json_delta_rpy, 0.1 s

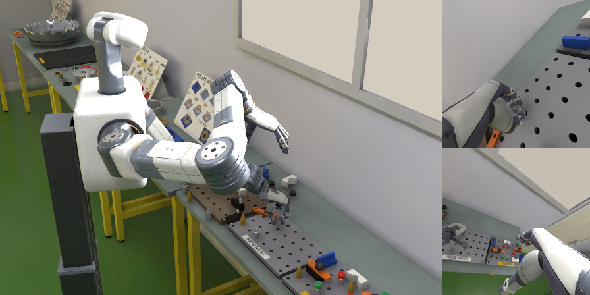R 460 -150 454, 0 0 -100, 100 0 0, 96, tips 15 -12 123, 21 106 124, 4 106 125, -13 107 122, -28 104 102. L 580 79 42, 3 1 -100, -99 -11 -3, 14, tips 15 -32 124, 24 -62 125, 6 -60 125, -10 -43 56, -22 -42 51. Base. Camera 133 -1459 1126, 14 88 -44, 99 -16 -1

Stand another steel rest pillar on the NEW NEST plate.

{"left": {"position": {"x": 0.3, "y": 0.2, "z": -2.3}, "grip": 0.00}}
